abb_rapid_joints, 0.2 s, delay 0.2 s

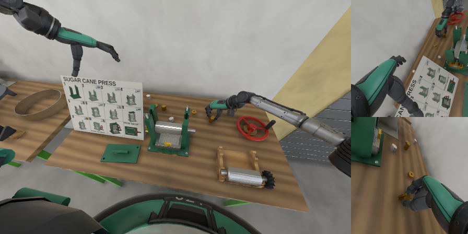R joints 66 36 -82 70 95 -43 -38, 563 -121 42, 0 -1 -100, 50 87 -1, 22, tips 21 31 126, 23 60 123, 4 75 125, -13 76 122, -28 78 109. L joints 77 84 -58 101 104 -72 -19, 462 374 350, 0 0 -100, -81 59 0, 96, tips 15 32 111, 21 -125 111, 4 -126 112, -13 -126 109, -29 -120 89. Torso joints 340. Base. Head 10 48. Camera 95 14 572, 63 12 -77, 17 -98 -1
T_ROB_R: MoveAbsJ [65.5,36.4,-82.3,69.8,94.8,-43.5,-38.0], vmax, fine, tool0;
T_ROB_R: g_MoveTo 22.2;
T_ROB_R: Set_thumb [21.1,30.7,126.3];
T_ROB_R: Set_index [22.7,60.5,123.5];
T_ROB_R: Set_middle [4.3,75.3,125.1];
T_ROB_R: Set_ring [-12.8,76.2,121.7];
T_ROB_R: Set_little [-27.5,77.8,109.1];
T_ROB_L: MoveAbsJ [77.4,84.3,-57.5,101.0,104.2,-72.4,-19.2], vmax, fine, tool0;
T_ROB_L: g_MoveTo 96.0;
T_ROB_L: Set_thumb [14.9,32.0,110.8];
T_ROB_L: Set_index [21.5,-124.8,111.0];
T_ROB_L: Set_middle [4.0,-125.7,112.2];
T_ROB_L: Set_ring [-12.5,-125.8,109.3];
T_ROB_L: Set_little [-29.3,-120.2,89.2];
Set_torso [340.0];
Set_base [0.0,0.0,0.0];
Set_head [10.0,48.1];

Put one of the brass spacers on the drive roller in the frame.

T_ROB_R: MoveAbsJ [71.3,40.9,-80.4,79.7,92.9,-50.0,-30.8], vmax, fine, tool0;
T_ROB_R: g_MoveTo 8.0;
T_ROB_R: Set_thumb [24.0,43.4,123.6];
T_ROB_R: Set_index [21.2,49.4,119.2];
T_ROB_R: Set_middle [4.3,75.4,124.8];
T_ROB_R: Set_ring [-12.8,76.7,121.6];
T_ROB_L: MoveAbsJ [77.4,84.3,-57.5,101.0,104.3,-72.4,-19.3], vmax, fine, tool0;
T_ROB_L: Set_thumb [15.0,32.1,110.7];
T_ROB_L: Set_middle [4.1,-126.2,112.3];
T_ROB_L: Set_ring [-12.5,-125.3,109.9];
T_ROB_L: Set_little [-29.7,-121.0,87.5];
Set_base [0.1,-0.1,0.0];
